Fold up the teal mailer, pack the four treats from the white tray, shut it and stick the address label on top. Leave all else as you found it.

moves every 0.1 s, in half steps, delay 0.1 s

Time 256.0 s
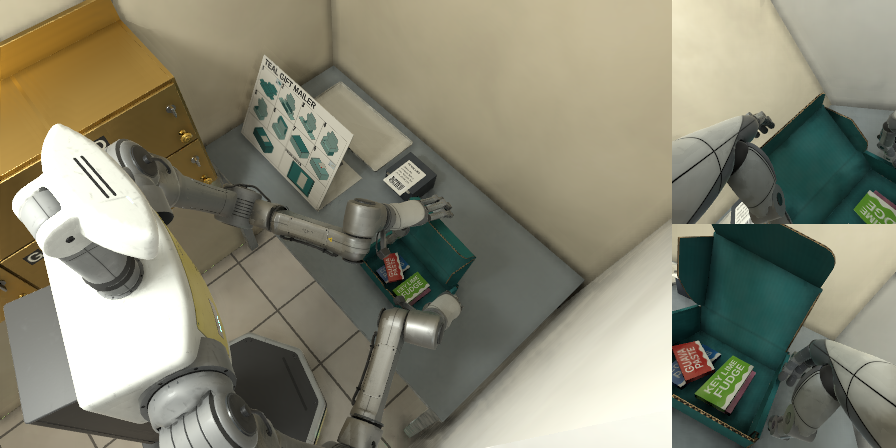C562 R557813350489599512582502558050t513518634i525584635m507584635r489585631e498763249 L546780390523597509410524463104t506539615i525359613m507358613r488358610e436762400

L511428510486498530500t500493508i500510509m500510509r500510509e579454515
L513428510486496530500t501490508i500511509m500510509r500511509e583442528
R496516497 L522444515488496529500t501488507i500511509m500510509r500511508e580434533
Ri500510502 L532466518488498527500t502488505i500511508m500511508r500511508e572438520
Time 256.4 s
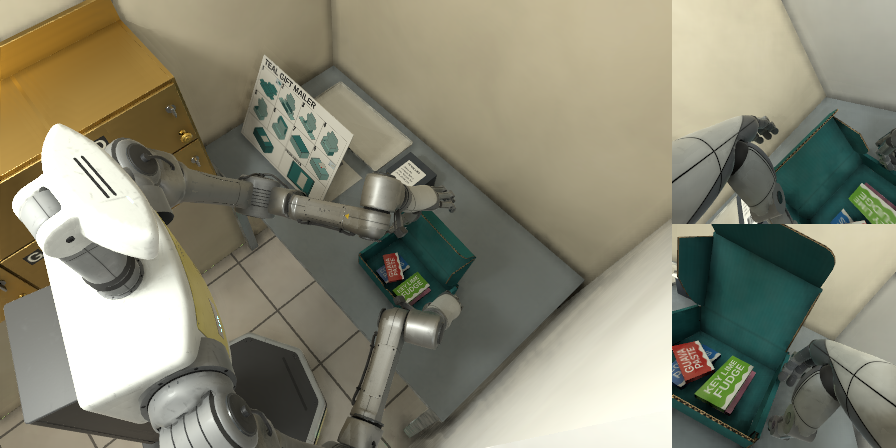C562 R557813350489599512582502558050t513518634i525584635m507584635r489585631e497764249 L548765392502600499408501460104t507528624i525371624m507371625r488371621e453750405

L528486516491498519500i500511507m500511507r500511507
L521498511497500510500i500511506m500511506r500511506
L517504508497500504500i500511505m500511504r500511504
L517506508497498504500t500497501i500511503m500511502r500510502
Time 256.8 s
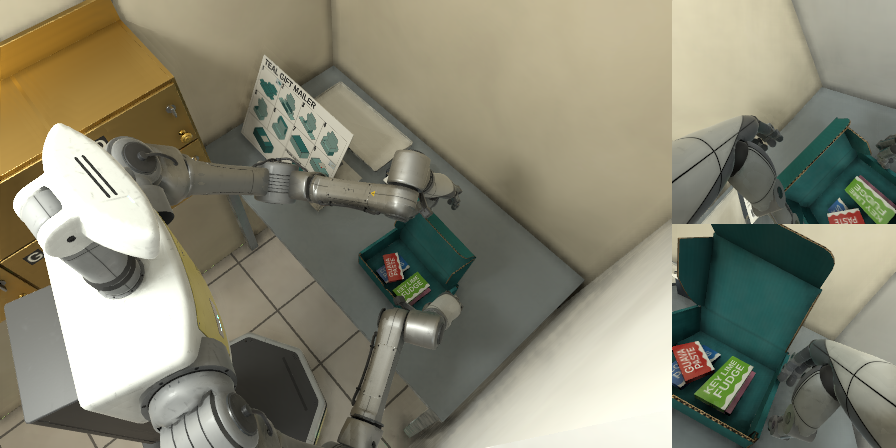C562 R557813350489599513582502558050t513518634i525583636m507584635r489585631e497763249 L553763394489599494409487460104t508517629i525385634m507385634r488385630e460744405

R498516500i500510500 L519506511497498504500t501494504i500510501m500511501
L519506511497500504500t501491504i500505500m500505500r500505500
L517508508497500504500t501490503i500504500m500504500r500505500e515482506
L517506508499500504500t502490501e516478512
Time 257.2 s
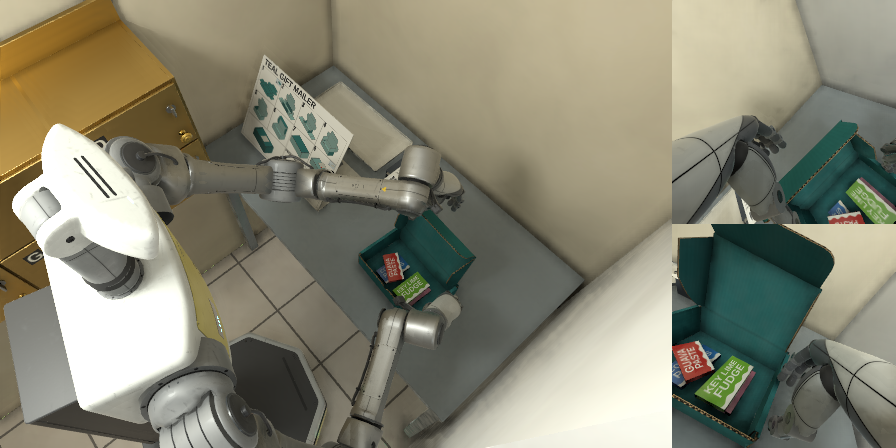C562 R557813350489599512582502558050t513518634i525583636m507584635r489585631e497763249 L557764396486599491410483459097t509510633i525396635m507396635r489395631e464741406

L515506510499500504500e516476512
L517506508497500504500t501495500e517476510
Ri499510500 L517508508497498506500t500497501i500502500m500502500
L515506508497498504500t500498500i501500500m500501500
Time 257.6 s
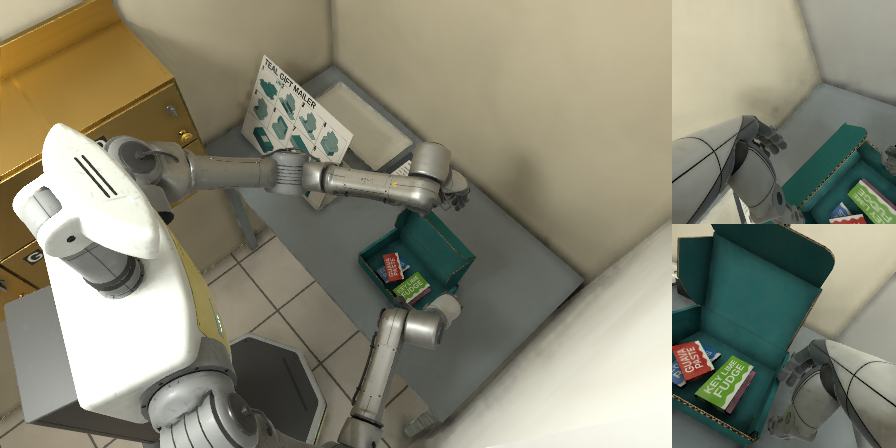C562 R557813350489599512582502558050t513518634i525584636m507584635r489585631e497763249 L561766398482598490411479459086t510500634i525399636m507398635r489398631e468736407

L510502503498500502500i500499500
Lm500499500
hold
hold
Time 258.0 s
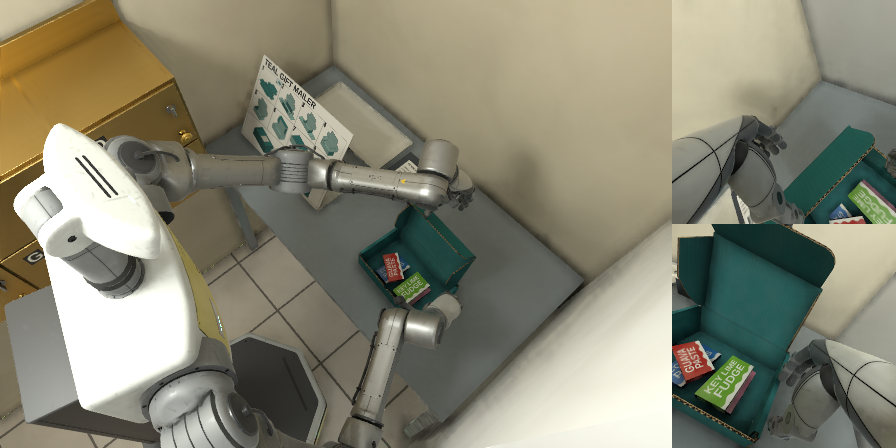C562 R557813350489599512581502558050t513518634i525584635m507584635r489585631e497763249 L563766398480597489412477459084t511499634i525398636m507399635r489398631e469735407

L491522495
L480542487500500502500
Ri500510501 L467542479
L459534474
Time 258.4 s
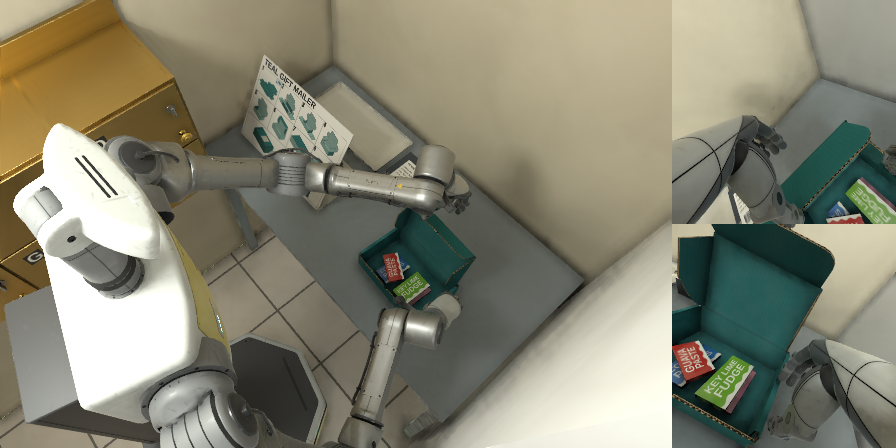C562 R557813350489599512581502558050t513518634i525584635m507584635r489585631e497763249 L560772396479597489412477459085t510500633i525398636m507398635r489398631e465739406

L454532469
L452530467498500502500
L456530468
L458532470i500501500
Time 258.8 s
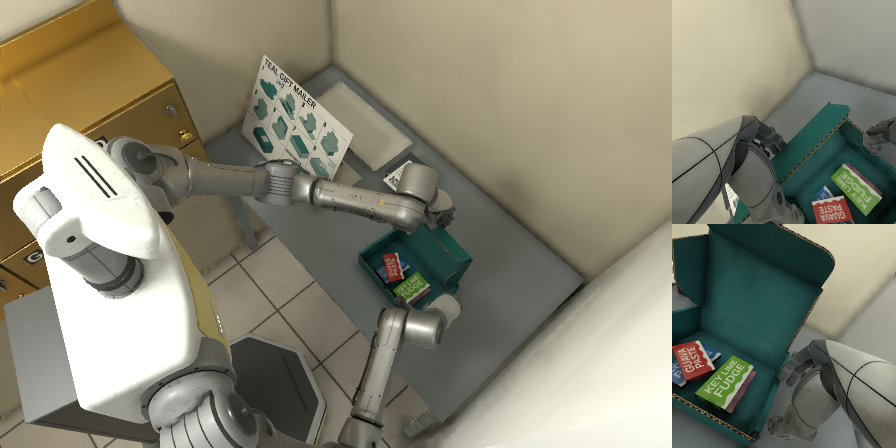C562 R557813350489599512581502558050t513518634i525584635m507584635r489585631e498763249 L550778389479597488412476459086t510499634i525397635m507398635r489398631e457748404

L460536470i500502500
L461540472e471524494
L467542475i501503500
L469546478500500500500
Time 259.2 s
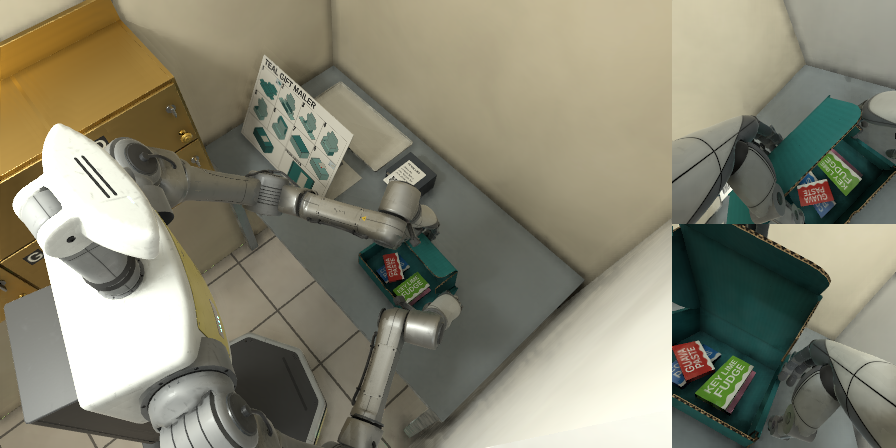C562 R557813350489599512581502558050t513518634i525584635m507584635r489585631e498763249 L541786383480597488412477459088t510500633i524395635m507398635r489398631e449754402

L470556480500500500500i501506501m500502500
R498516500495500503500i500509501 L476564485500502500500i501510502m500505501
L481572489502502498500t501494501i500512503m501504502r500501500
R502518502 L488578496500502498500t501487502i500515504m501507502
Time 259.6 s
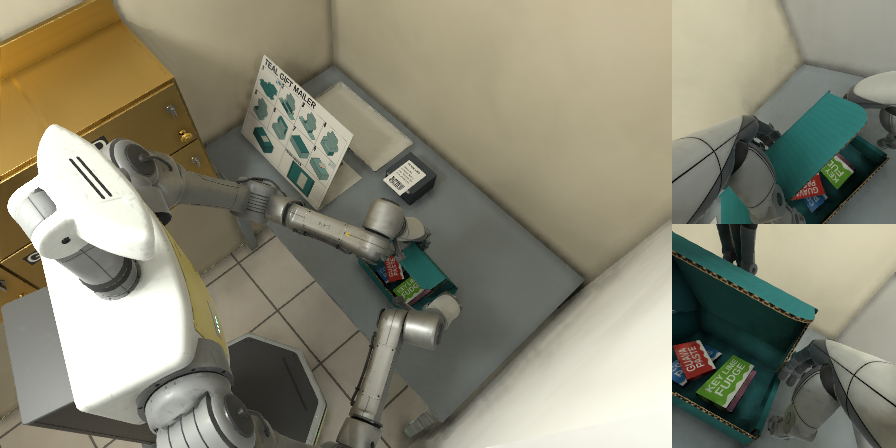C562 R556813350489599512581502558051t513518634i525586636m507584635r489585631e498763250 L537793379488599493410486458100t510505633i525387633m506390633r488395631e441759400

Ri500506500 L495580503498502500500t501475501i500522504m501512502r500505501
L501576508498502502500t502465500i500528504m500516502r501507501
R500518500i500506500 L499566506500502498500t502467499
Ri500507501 L497550506505500491500t500480498i499516500m500508500r500504500
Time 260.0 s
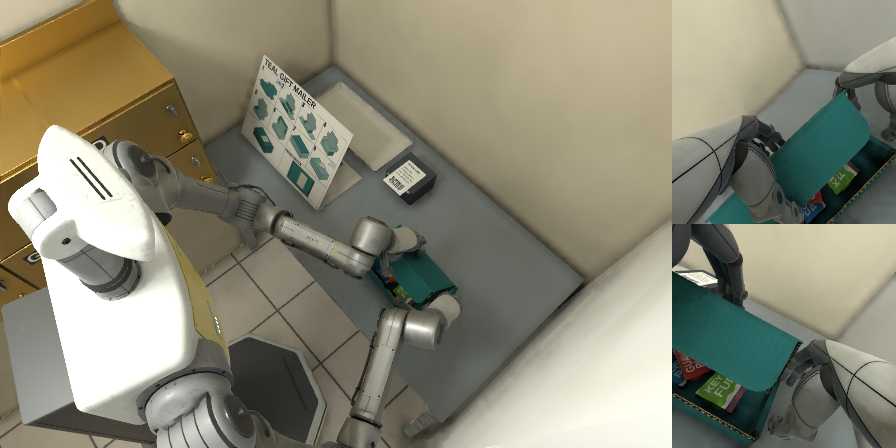C562 R557813350489599512581502558050t513518634i525584635m507584635r489585631e498763250 L537805379498600497409497458076t512492635i525400636m506399635r489399631e434763399

L488552498508500489500t500485499i499512500m501505500e468514496
L482550496508500489500t500491499i500508500m501503500e466514495
Ri500506501 L488538498503502496500t500496500i500505501m501502501r500501500
Lt500496500i500506501r500501500
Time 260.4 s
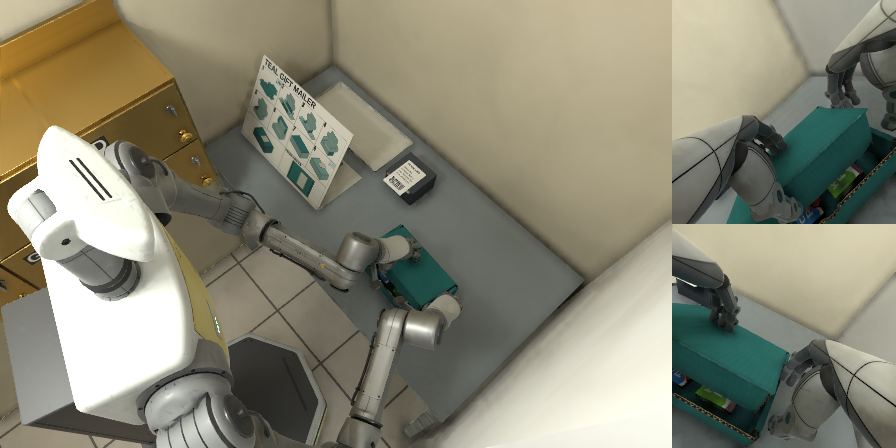C562 R557813350489599512581502558050t513518634i525584635m507584635r489585631e498763250 L536812378514599505410514458077t512492634i525400635m506398634r489402631e426767397

Lt500497500i500505501m500502501
Lt500497500i500504501r500501500
Lt500497500i500503500m500502501
L499510506t500497500
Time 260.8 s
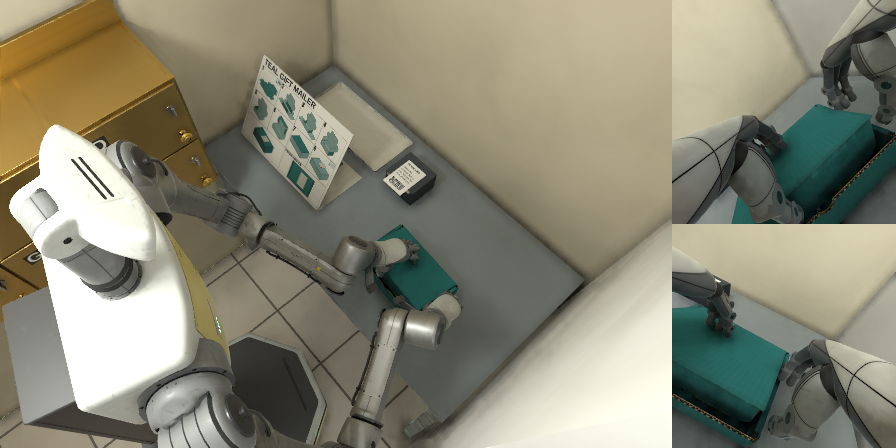C562 R557813350489599512581502558050t513518634i525584635m507584635r489585631e498763250 L535812378513599504410514458083t511498634i525400635m506398635r489403631e426767397

hold
Lm501501501
Lt501495501i500502501
hold
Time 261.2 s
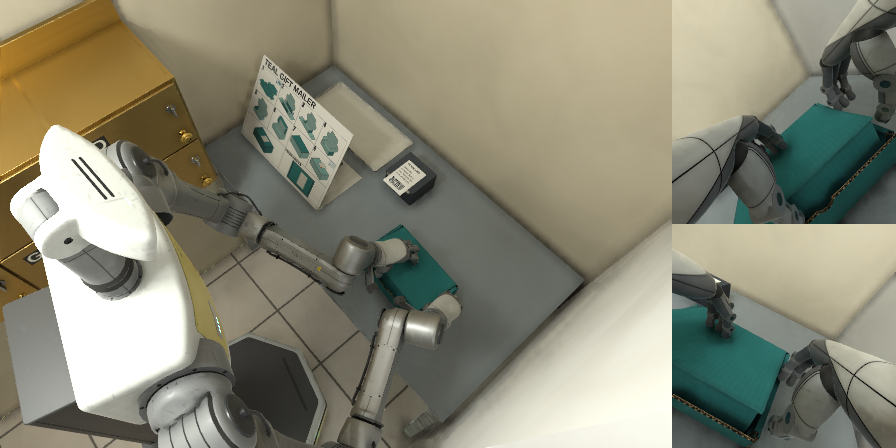C562 R557813350489599512581502558050t513518634i525584635m507584635r489585631e498763250 L535813378513599504410513459086t510500633i525400635m506397635r489403631e426766397

hold
L499504504i499502500
L492492499497502508500
L483480494497506510500t501494500i499503500m500502500
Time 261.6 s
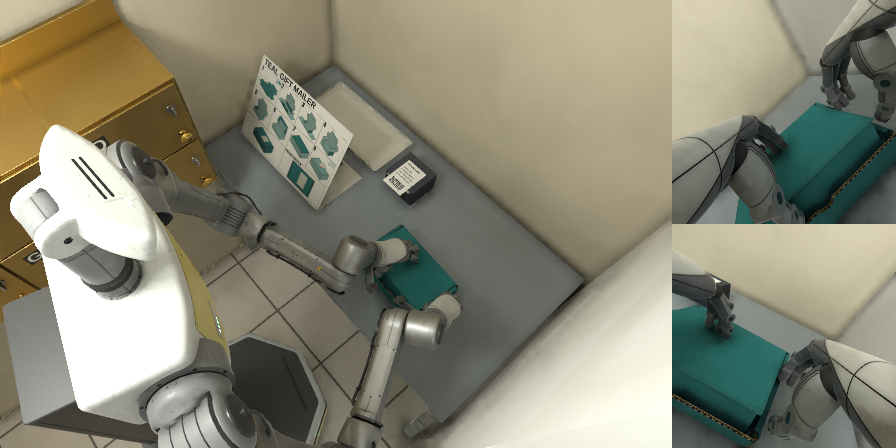C562 R557813350489599512581502558050t513518634i525584635m507584635r489585631e498763250 L535813378512599504410512459085t510499634i525400636m507396635r489403631e426766398

L474482486497506510500t500499500i500499500r500495500
L468492480495502509500t499504500i500497500
L467502477495500509500r500496500
L469508478497500508500
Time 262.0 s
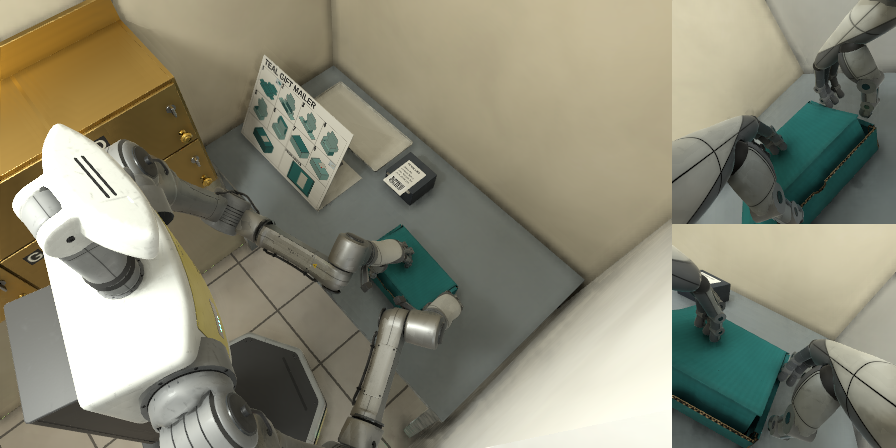C562 R557813350489599512581502558050t513518634i525583635m507584635r489585631e498763249 L529810374505600500408505461083t511498634i525399636m507399635r489399631e423767397

L468518480
Ri500508501 L472520482
L478520487e486504498
L485518490
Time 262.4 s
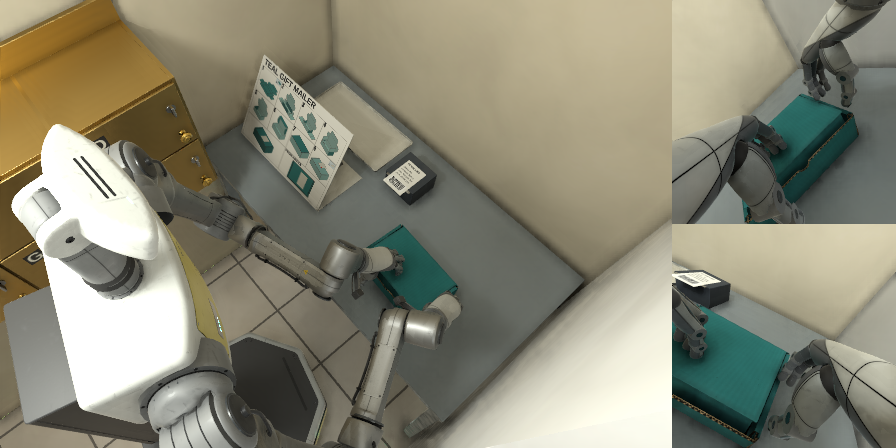C562 R557813350489599512581502558050t513518634i525584635m507584635r489585631e498763249 L522813370503600499408503461086t510500634i525399636m506397635r489398631e419769395

L492512497m500503501
hold
hold
hold
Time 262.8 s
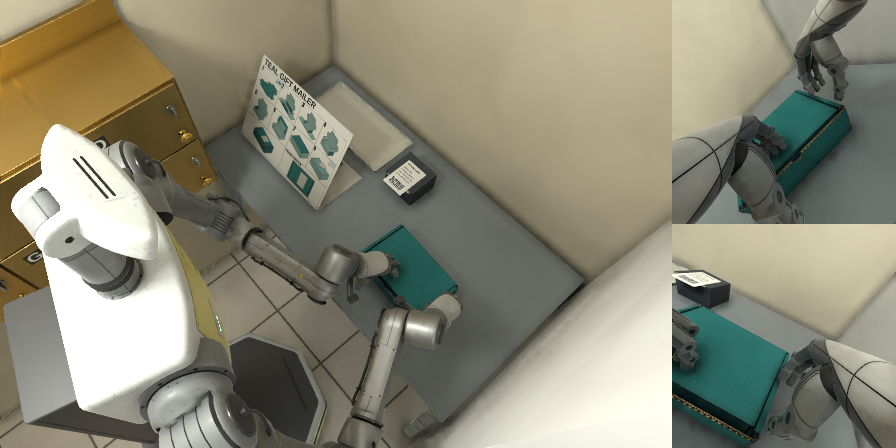C562 R557813350489599512581502558050t513518634i525584635m507584635r489585631e498763249 L521815369503600500408503461085t510500634i525399636m507398636r489398631e418769395

R498490502494502501500t501503500i500499500m500497500r500497500 L492468517504498488500t500498500i500503500m500504500r500504500
R499466506492500499500t501507500i500494500m500494500r500493500 L485442538507496477500t501495500i500506500m500507500r500507500
R501456520489490494500t502510500i500488499m500491500r500491500 L487454563514490474500t501492500i500509500m500508500r500510500
R500464530485478492500t502511500i500488500m500490500r500490500 L495480582520484474500t502490500i500510500m500509500r500510500e466494524
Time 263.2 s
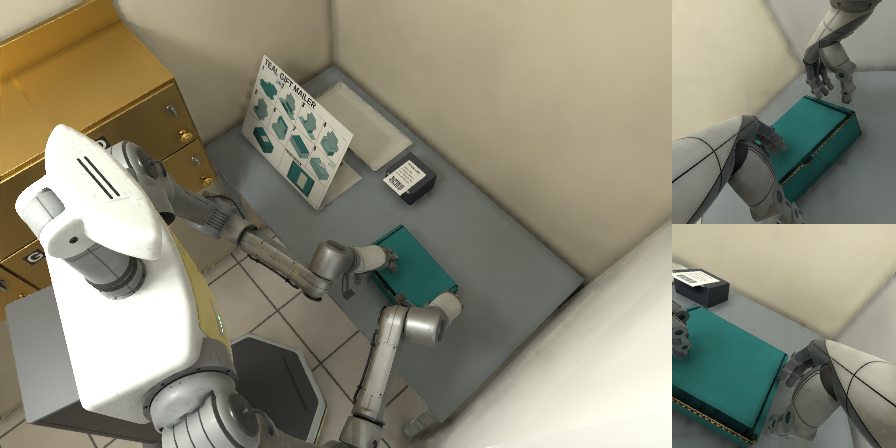C562 R557809351490599509581503558041t514522634i525580635m507580635r489580631e501762251 L520807375514599504410514459076t511496634i525403636m507404636r489404631e411769399

R503474535486472488500t502510500i500489500m500489500r500490500 L500496587521482477500t502490500i500511500m500510500r500510500e475494521
R507480535486470488500t501509500i500490500m500490500r500490500 L504500589521480477500t502490500i500511500m500511500r500510500e477496517
R505482535486470488500t500506499i499496499m499498500r500494500 L504500587524480475500t502490500i500510500m500511500r500506500e482496514
R504482531487472488500t500498500i500499500m499500500r500500501 L502500587524480475500t501491500i500505500m500505500r500505500e486496512
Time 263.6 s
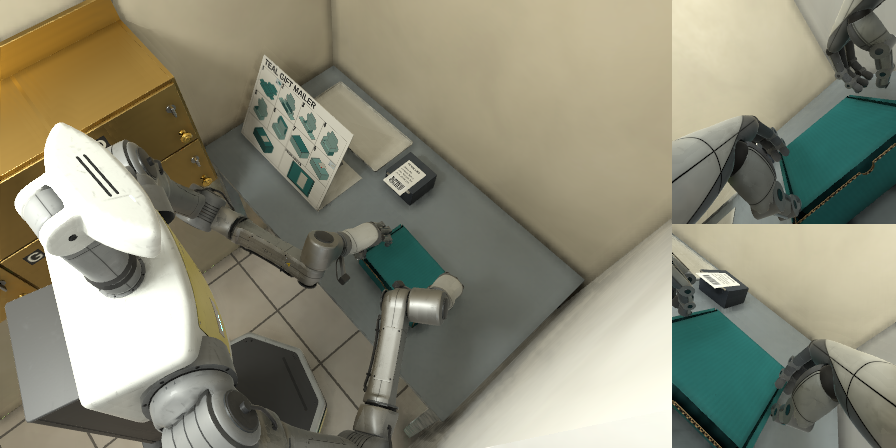C562 R558804358498600496567504574015t516535634i525566635m507567635r489567631e510756257 L521806395529593522421536451050t513483634i525418636m506417636r489417631e406768403

R502488518495484493500t500499500i500499500m500498500r500499500 L502500587524482475500t500497500i500503500m500504500r500504500e492496511
R499494506498494498500t500502500i500499500m500499500 L502500587521482477500t500497500e500494514
Rt501517495i499492497m500496498 L502500585521482477500t500496499i500505499m500503499e508492515
Rt500501500i500499500m500499500 L506498586524482475500t500499500i500501500m500500499e516492516
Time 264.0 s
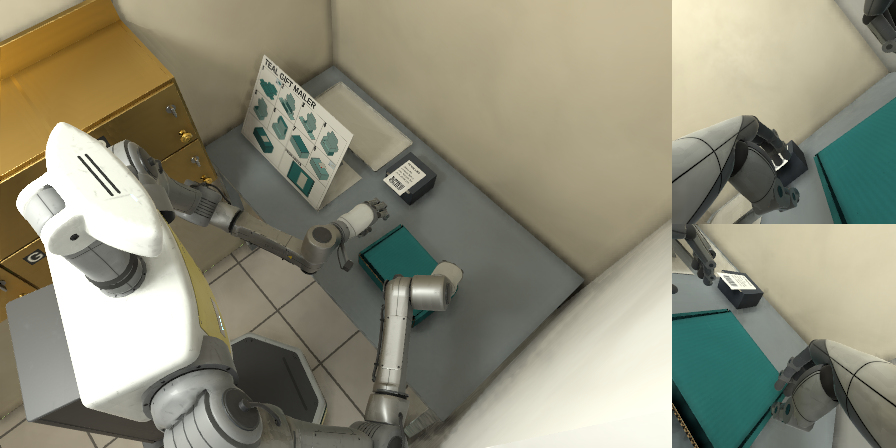C562 R558803361503600492559505580013t516536634i525565635m506566635r489565631e513754259 L522806415540582542436557449039t514477634i525422636m506423636r489421631e405767406

Rt500502500i500499500m500499500 L508504586524484475500m500499500e524490519
Rt500509497i499495498m500496499 L511512582522490475500t500501500
Rt499497501i500502501m500501501 L515526565519506476500
Rt500504499i500498500m500498500 L518540545515520478500
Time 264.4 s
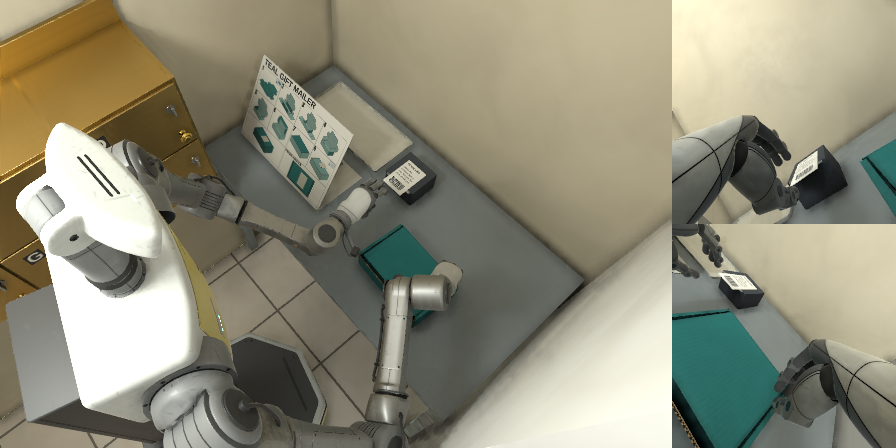C562 R559803361503600492559505580000t518546631i524559633m506563634r489565631e513754259 L525807434550565558453576455038t514476634i525423636m506422635r489422631e410764411

R498498498t498491503i501504502m500502501 L520548531511528479500
L519544525508528483500
L512526516503518492500
hold
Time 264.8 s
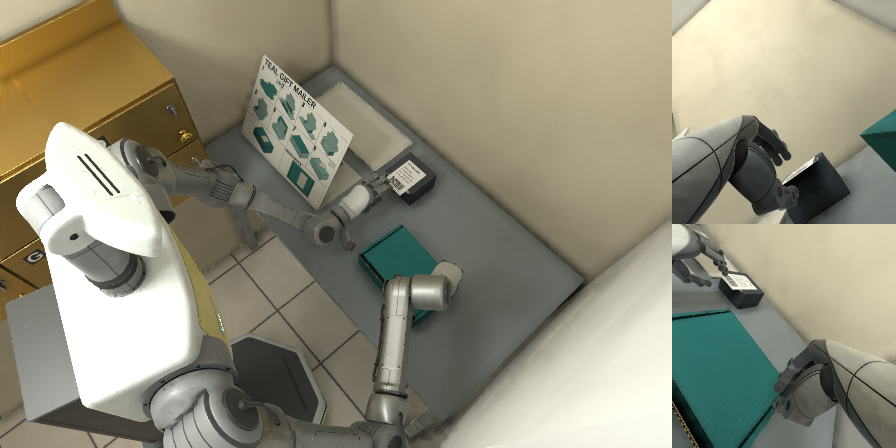C562 R559803361503600492559505580010t516538634i525564635m506564635r489565631e513754259 L531816441568551553458586471038t514476634i525423636m506422635r489422631e418760416

Ri500501500 L499498496498502500500
hold
L498498498500500500500
hold
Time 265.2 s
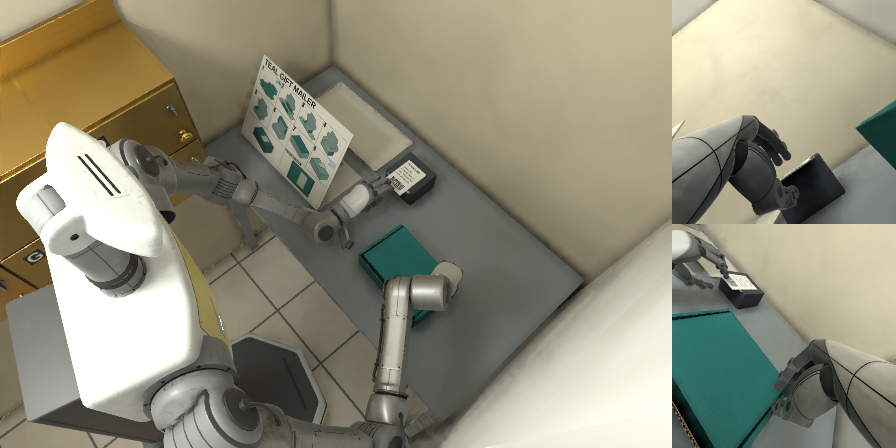C562 R558803361503600492559505580012t516536634i525565635m506565635r489565631e513754259 L531817441569551551458586471038t514476634i525423636m506422635r489422631e418760416

hold
hold
L499496496
R496498497
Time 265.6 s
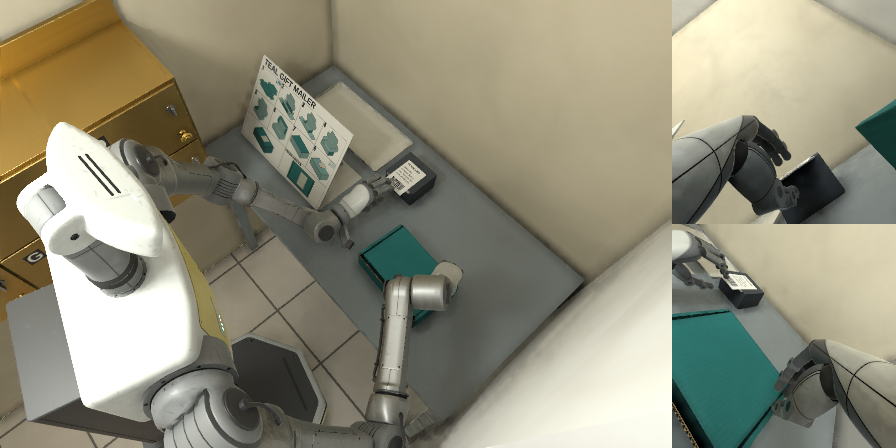C562 R559803361503600492559505580012t516536634i525565635m506565635r489565631e513754259 L531817441569551551458586471038t514476634i525423636m506422635r489422631e418760416

L498496498
hold
hold
L509500507500502500500
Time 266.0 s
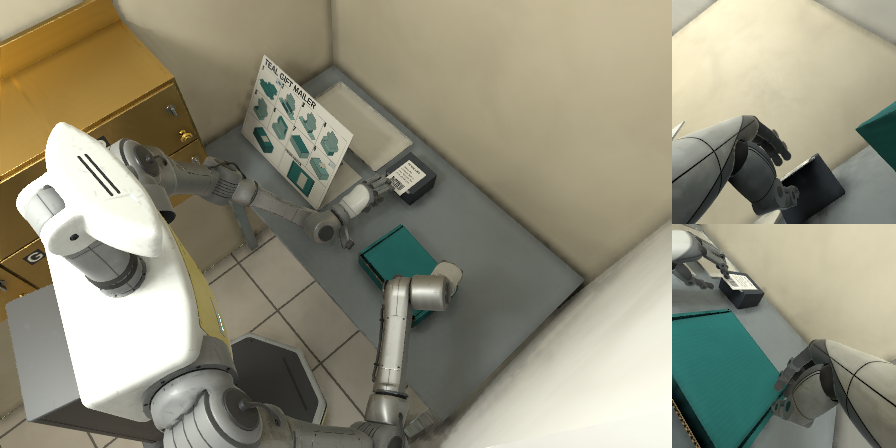C562 R558803361503600492559505580012t516536634i525565635m506565635r489565631e513754258 L531817441569551551458586471038t514476634i525423636m506422635r489422631e418760416

L518500517
L522500519500504502500
L522502517498504502500
L522498519498504502500
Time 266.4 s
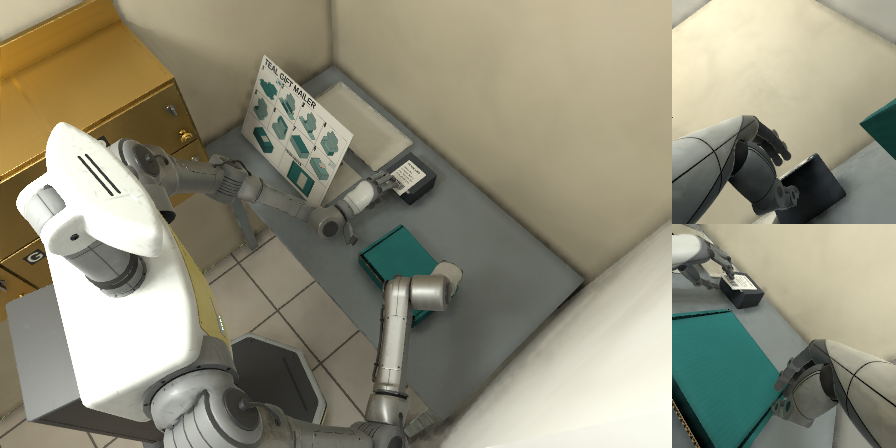C562 R558803361503600492559505580012t516536634i525565635m506565635r489565631e513754258 L536817445570552549457585471038t514476634i525423636m506422635r489422631e423758417

L518498517
L509498511
hold
hold
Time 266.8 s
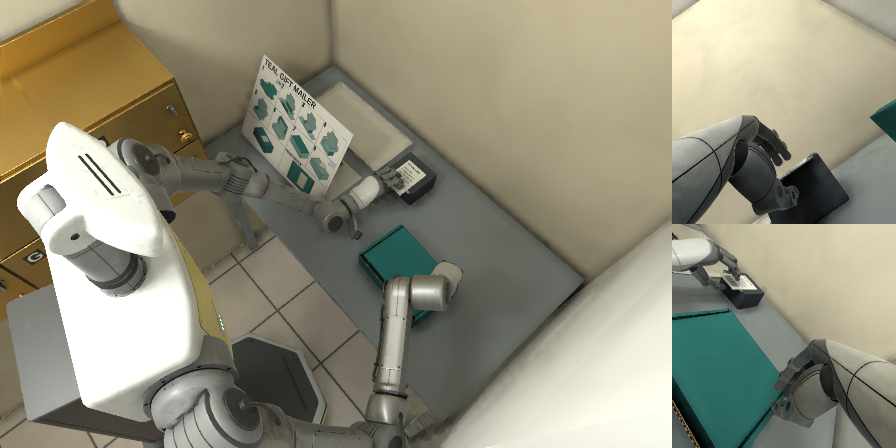C562 R558803361503600492559505580012t516536634i525565635m506565635r489565631e513755258 L539818447570553548455585471038t514476634i525423636m506422635r489422631e426757417

L498496498
Lt500499500i500502500m500502500r500502500
L498498498500502500500t501496501i500505500m500505500r500505500
Li500506500m500505500r500505500
Lt501496500i500506500m500505500r500505500
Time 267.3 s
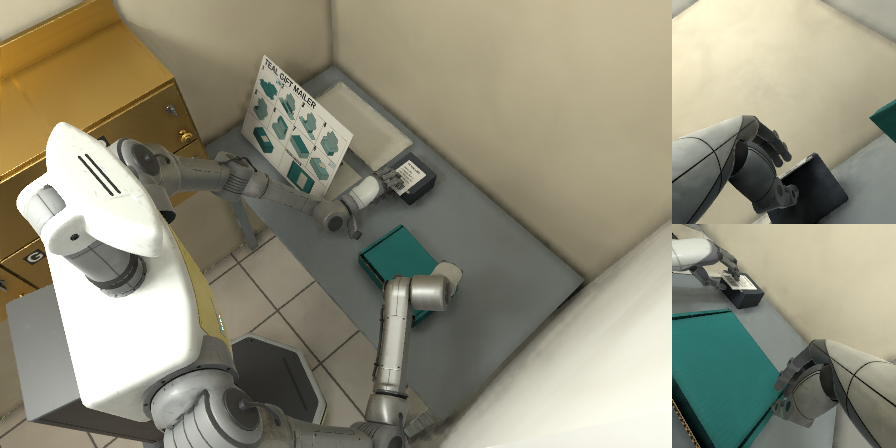C562 R558803361503600492559505580012t516536634i525565635m506565635r489565631e513755258 L539818447570553547455585472030t515473635i525427636m506426635r489426631e426757418

Lt501494500i500506500m500505500r500505500
Li500506500m500505500r500505500
Lt501495500i500506500m500505500r500505500
Lt501495500i500506500m500505500r500505500
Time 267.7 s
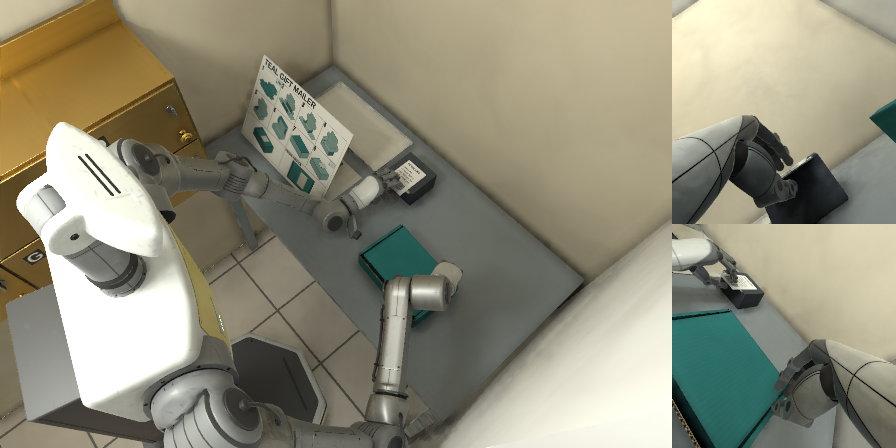C562 R558803361503600492559505580012t516536634i525565635m506565635r489565631e513755258 L539818447570553547455585472017t516467635i525435636m506433636r489432631e426757418

Lt501495500i500506500m500505500r500505500
Lt501495500i500506500m500506500r500505500
Lt501495500i500506500m500506500r500505500
Lt501495500i500502500m500506500r500505500
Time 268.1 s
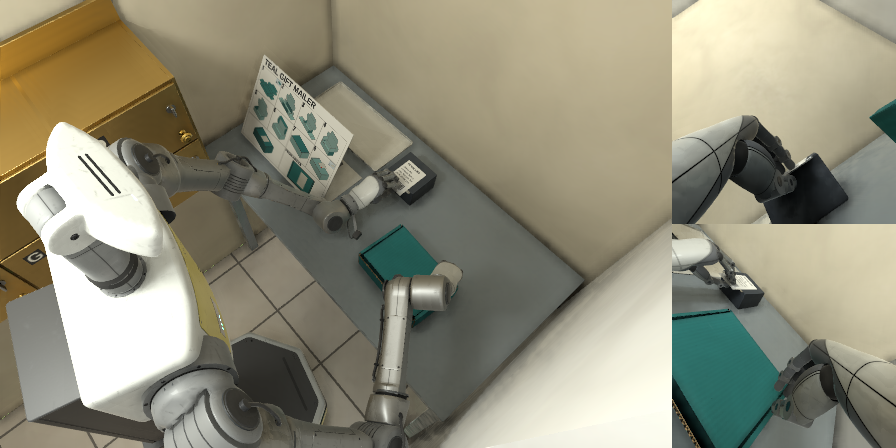C562 R558803361503600492559505580012t516536634i525565635m506565635r489565631e513754258 L539818447571553547455585472005t517461635i525441636m506440636r489439631e426757418

Lt501495500i500501499m500506500r500505500
L500498500t500496499i499506498m500501499r500507500
Lt501493497i499507498m500501498r500507500
R500498500 Lm500502498
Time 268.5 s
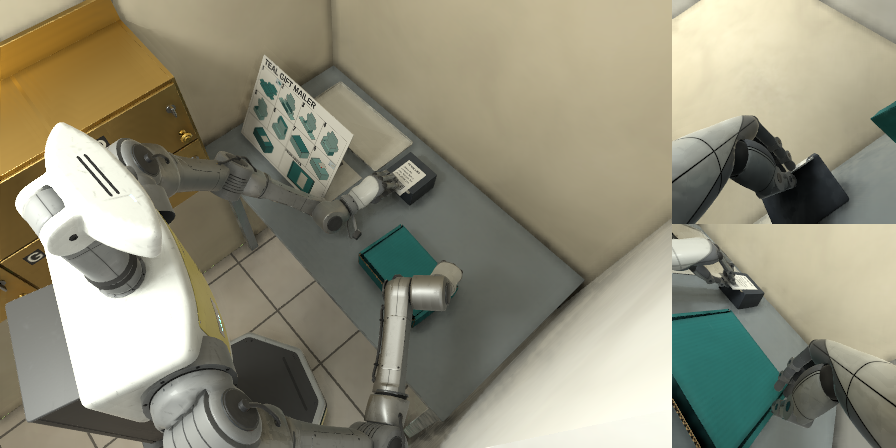C562 R558803361503600492559505580012t516536634i525565635m506565635r489565631e513754258 L539817447571553547455585472002t517461635i525443636m507442635r489445632e426757418

Lt501494498i499504499m500501499r500502499
L498498498r500503499
L497480495500496500500
L495460493502494498500
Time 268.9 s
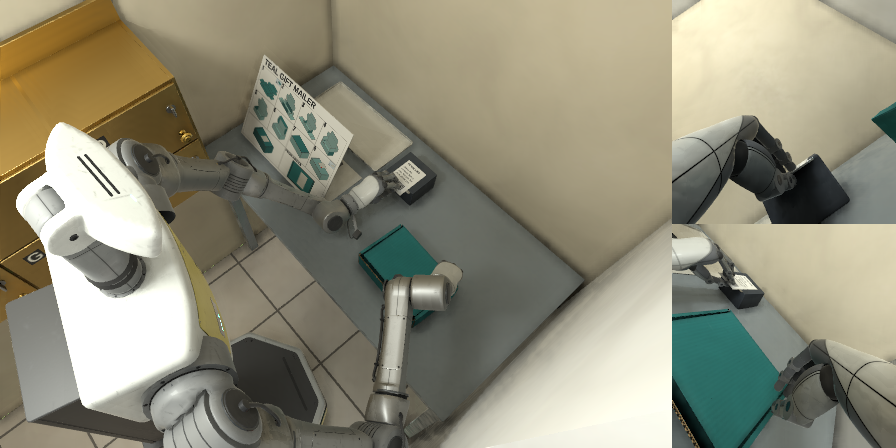C562 R559803361503600492559505580012t516536634i525565635m506565635r489565631e513754259 L539816447570553548456585472000t517459634i525444636m507442635r489447632e425757418

L494448487502492498500t500495498
L493438479502488498500t500496499
L494424467502482500500t499497499
L497414451500480500500t499498500m500501500
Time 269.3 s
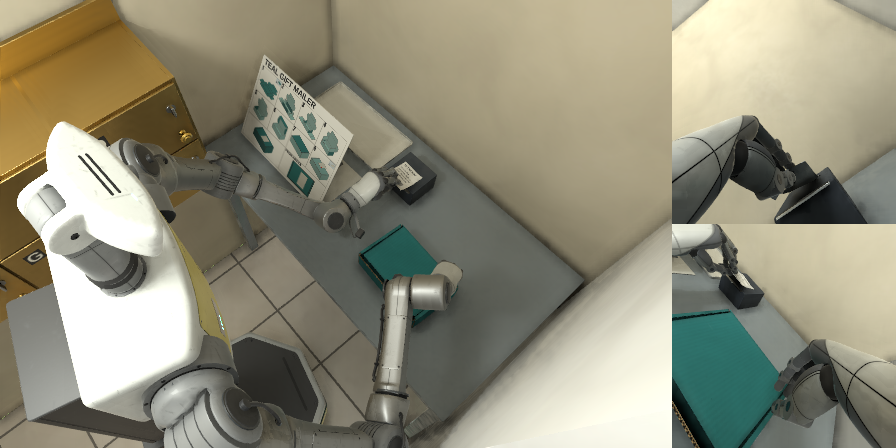C562 R558803361503600492559505580012t516536634i525565635m506565635r489565631e513754258 L537802443565552555458585468000t517457634i525445636m507442635r489449631e418759418

L494434426500490500500t499498499e485518474
L491460404500502500500t499497499e489516476
L490476394500510500500t499496499i500504499m500502499
L488482393500512500500t499496499i500503499
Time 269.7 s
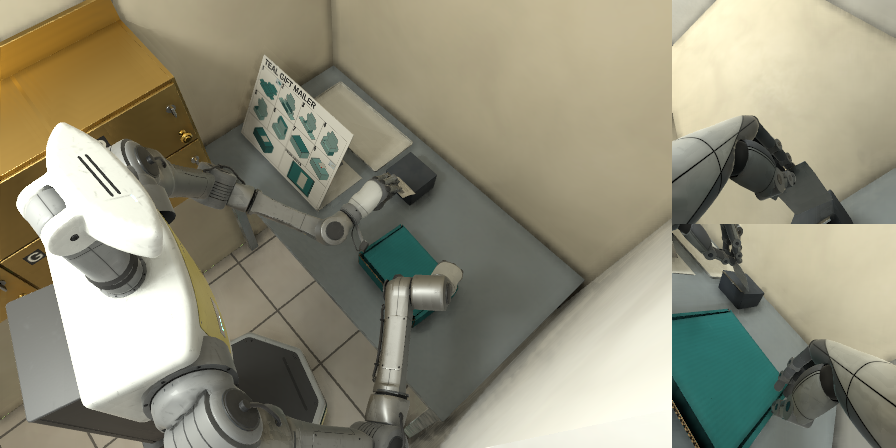C562 R558803361503600492559505580012t516536634i525565635m506565635r489565631e513754259 L536792425564554555458584467000t517458634i525445636m507442635r489449631e413763413

L486484393500514498500t499496499
L486484393498514498500t499496499
L492484394498514500500t499496499
L498488395498514500500t499496499m500502499e511512467
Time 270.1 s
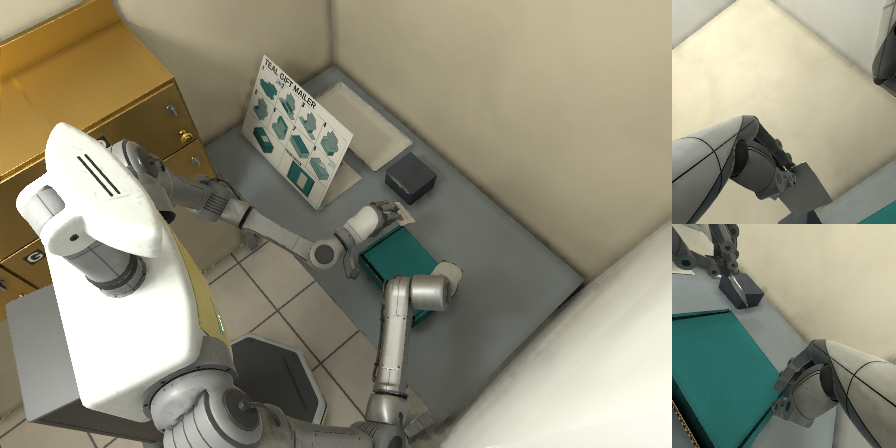C562 R558803361503600492559505580012t516536634i525565635m506565635r489565631e513754259 L534789401569554548455584471000t517458634i525445636m507443635r489449631e411767405

L514498397500512500500t499496499e527510463
L531508403500512502500t499496499e542510455
L538522414498512502500t499496499e547506454
L534534430498510502500t499496498e544502460
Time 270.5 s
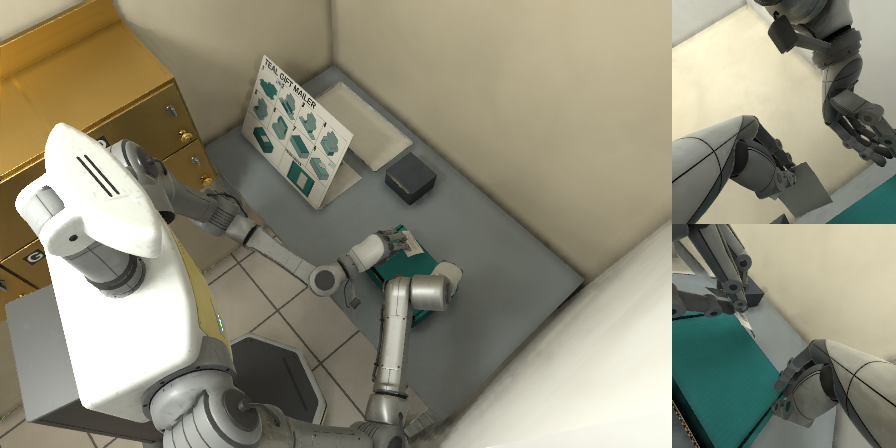C562 R559803361503600492559505580012t516536634i525565635m506565635r489565631e513754259 L540791380573555541451584474000t517458634i525445636m507443635r489449631e419769396

L516538456500506502500t499496498m499503499e530502474
L497540477t499496499
L485536490498502502500t499496499
L481534489496504501500t499495499m500501500
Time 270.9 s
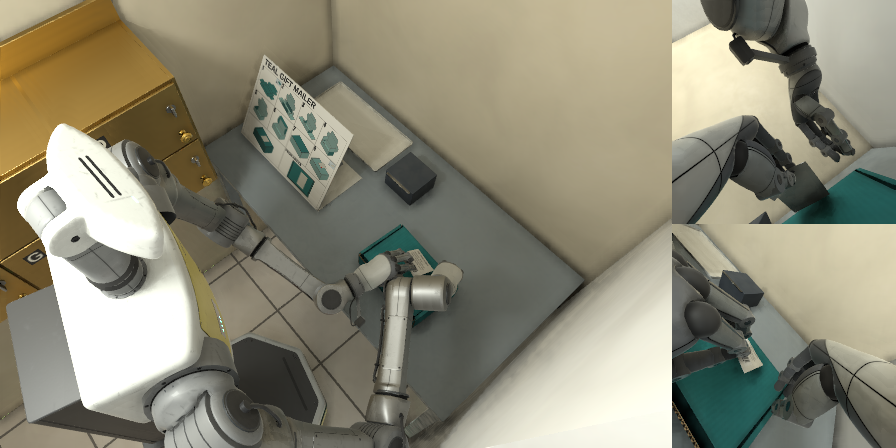C562 R559803361503600492559505580012t516536634i525565635m506565635r489565631e513755259 L541800373573556539450583475000t517458634i525445636m506444635r489449631e422770391

L481532489t499495498
L483530492498502502500t498495499m500502499
L485528492t498496499
L485522492498502502500t498496499
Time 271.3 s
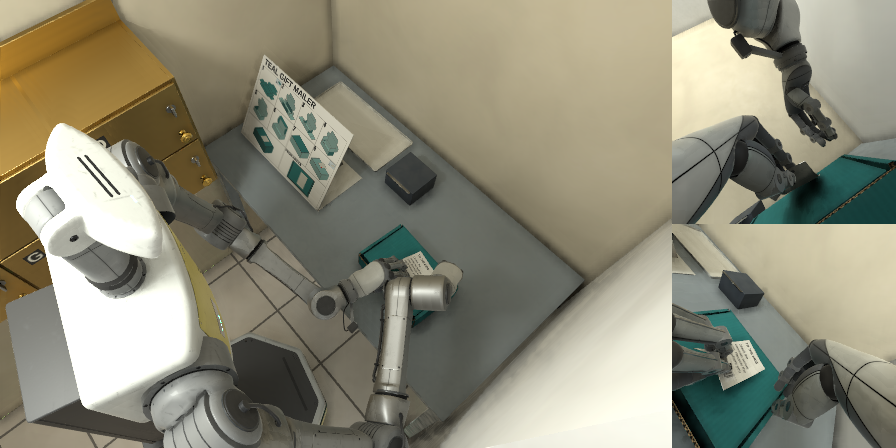C562 R559803361503600492559505580012t516536634i525565635m506565635r489565631e513754259 L538807371573557537449582475000t517458634i525445636m506443635r489449631e420770390

L491514495t498496498
Lt498496498
L498498500t498496499
Lt498495499
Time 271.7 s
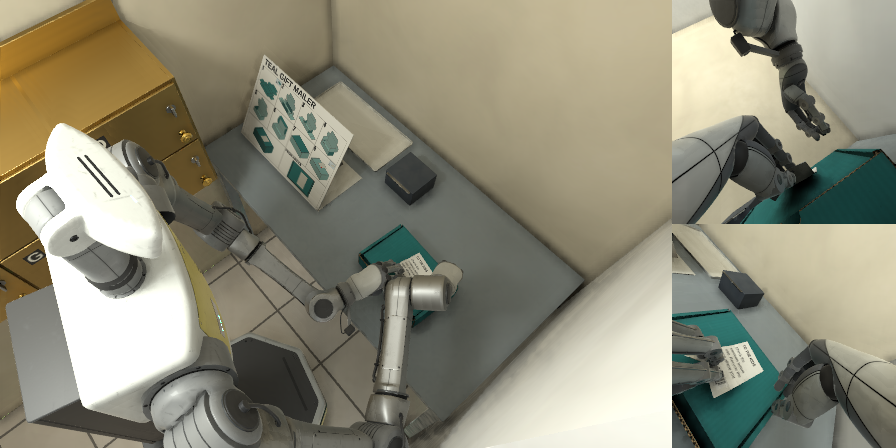C562 R558803361503600492559505580012t516536634i525565635m506565635r489565631e513754259 L537809370573558536448582475000t517458634i525445636m506444635r489449631e420771389

Lt498495499
Lt498495498
Lt498496498
L496498501t498496498
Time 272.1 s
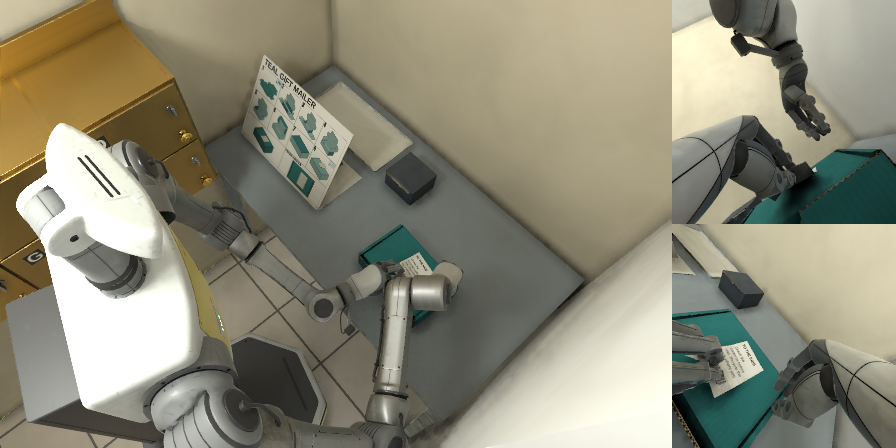C562 R559803361503600492559505580012t516536634i525565635m506565635r489565631e513754259 L537809370573558536448582474000t517458634i525445636m506444635r489449631e420771390

Lt498496499
Lt498495499
Lt498495499
Lt498495498
